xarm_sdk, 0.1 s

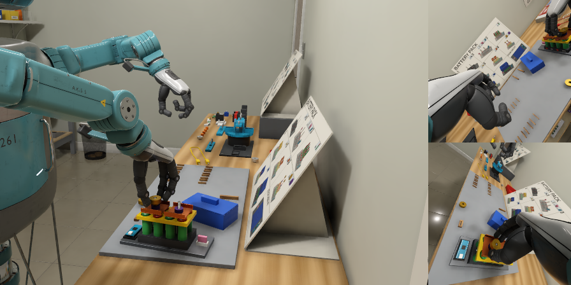R 478 -65 111, 0 0 -100, 51 86 0, 28, tips 15 25 125, 24 68 125, 6 68 126. L 437 266 198, -1 0 -100, -97 25 1, 12, tips 18 -28 107, 18 -66 108, 6 -44 74. Camera 700 -760 442, -14 95 -28, 99 15 2
right.set_servo_cartesian([477.8, -65.5, 111.3, -179.8, 0.0, 149.3])
right.set_gripper_position(246)
right.move_thumb(15.2, 25.2, 124.5)
right.move_index(23.7, 67.9, 125.2)
right.move_middle(6.4, 68.0, 125.5)
left.set_servo_cartesian([436.6, 266.2, 198.2, 179.6, 0.1, -104.3])
left.set_gripper_position(104)
left.move_thumb(17.6, -27.8, 106.6)
left.move_index(17.9, -65.7, 108.2)
left.move_middle(6.4, -43.5, 73.8)

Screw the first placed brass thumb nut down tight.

right.set_servo_cartesian([478.8, -65.3, 111.4, -179.8, 0.0, 165.8])
right.move_thumb(15.4, 24.6, 124.6)
right.move_index(23.7, 68.0, 125.2)
right.move_middle(6.4, 68.1, 125.5)
left.set_servo_cartesian([436.5, 266.2, 198.2, 179.6, 0.1, -104.4])
left.move_thumb(17.6, -27.9, 106.6)
left.move_index(17.9, -65.0, 108.2)
left.move_middle(6.4, -43.6, 73.7)
